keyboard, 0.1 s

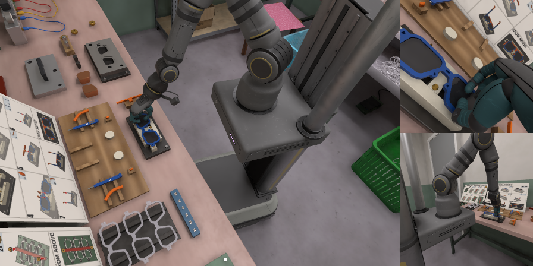R -140 748 558, 0 100 0, -87 0 -49, 4, tips 14 28 89, 15 51 90, 6 37 62. Base. Camera 1580, 7 82 57, 100 -9 0

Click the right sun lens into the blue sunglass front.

> a1 r7 s6 e1 x4 middle 0 0 -1
